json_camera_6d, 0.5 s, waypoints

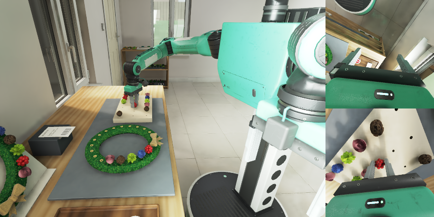R -162 -23 1056, -1 90 43, -46 38 -80, 29. L 191 114 304, 0 90 43, 35 40 -84, 110. Base. Camera 485, 1 -90 -43
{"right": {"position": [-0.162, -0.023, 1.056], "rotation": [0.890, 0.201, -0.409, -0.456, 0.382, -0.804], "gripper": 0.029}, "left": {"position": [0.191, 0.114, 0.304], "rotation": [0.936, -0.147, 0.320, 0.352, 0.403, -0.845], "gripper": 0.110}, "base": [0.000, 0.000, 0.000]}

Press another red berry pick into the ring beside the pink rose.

{"right": {"position": [-0.162, -0.036, 1.050], "rotation": [0.890, 0.202, -0.409, -0.456, 0.380, -0.805], "gripper": 0.000}, "left": {"position": [0.191, 0.114, 0.304], "rotation": [0.936, -0.147, 0.320, 0.352, 0.403, -0.845], "gripper": 0.110}, "base": [0.000, 0.000, 0.001]}
